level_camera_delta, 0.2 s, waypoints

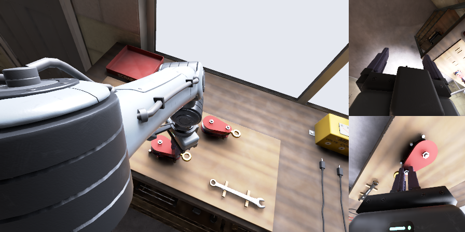R 59 553 268, 0 100 0, -52 0 86, 12. L -654 283 581, 0 100 0, 100 0 5, 94. Camera 632, 7 82 57, 100 -9 0

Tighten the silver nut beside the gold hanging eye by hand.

R500500500500527500497 L501500500500499500500
